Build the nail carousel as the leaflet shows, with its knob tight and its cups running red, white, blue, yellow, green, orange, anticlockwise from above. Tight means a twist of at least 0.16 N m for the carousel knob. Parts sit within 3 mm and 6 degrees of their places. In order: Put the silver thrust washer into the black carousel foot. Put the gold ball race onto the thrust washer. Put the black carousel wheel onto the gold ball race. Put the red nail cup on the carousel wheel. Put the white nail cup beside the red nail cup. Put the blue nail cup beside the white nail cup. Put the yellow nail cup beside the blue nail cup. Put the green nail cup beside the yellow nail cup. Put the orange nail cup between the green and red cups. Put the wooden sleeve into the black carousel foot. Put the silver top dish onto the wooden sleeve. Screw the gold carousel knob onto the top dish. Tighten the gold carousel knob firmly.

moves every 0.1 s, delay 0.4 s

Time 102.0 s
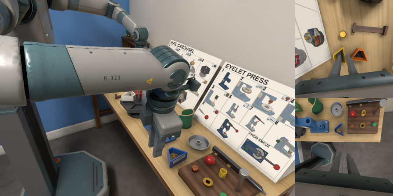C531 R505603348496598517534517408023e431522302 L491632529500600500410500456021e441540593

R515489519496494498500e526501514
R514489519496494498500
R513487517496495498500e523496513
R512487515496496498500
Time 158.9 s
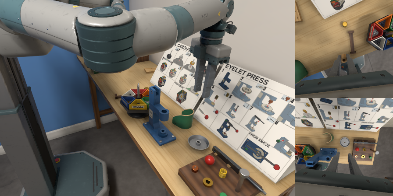C531 R545584393500600500539500408035e479524339 L461607502500600500523500403022e447533588

L533481444
L532484443
L529489445
L525495450
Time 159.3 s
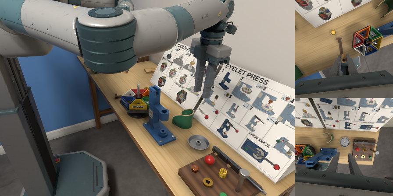C531 R545584392500600500539500408035e479524339 L473599483500600500523501403022e460530569

L519501459
L514505470
L507508483
L502509493
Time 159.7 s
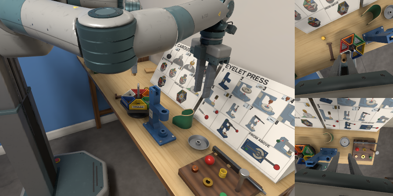C531 R545584392500600500539500408035e479524339 L484595464500600501523501403022e469526549

L500507499
hold
hold
hold
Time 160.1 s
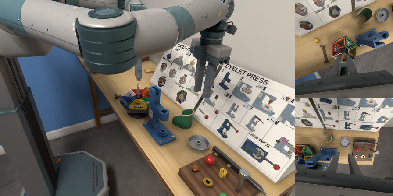C531 R545584392500600500539500408035e479524339 L489596454500600500523500403022e471527537

hold
L498501500
L497503500
L497505500
L498506501
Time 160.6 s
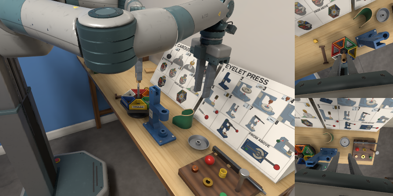C531 R545584392500600500539500408035e479524339 L489598454500600500523500403022e471528537

L498506501
L499507500
L499507500
L499507500
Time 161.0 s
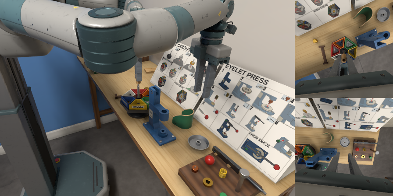C531 R545584392500600500539500408035e479524339 L489599453500600500523500403022e471529536

L499507501
L498507501
L498510501
L499513501e500506498
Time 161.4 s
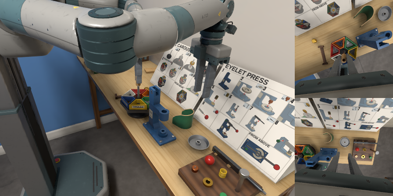C531 R545584392500600500539500408035e479524339 L489602453500600500523500403022e471530536

L499516501
L499517501
L499518500
L499518500
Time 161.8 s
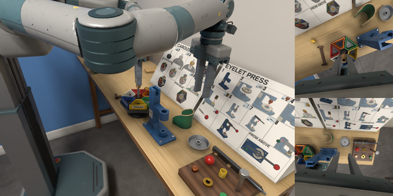C531 R545584392500600500539500408035e479524339 L489605453500600500523500403022e471532536

L498517501
L498514501
L498511500
L499508500
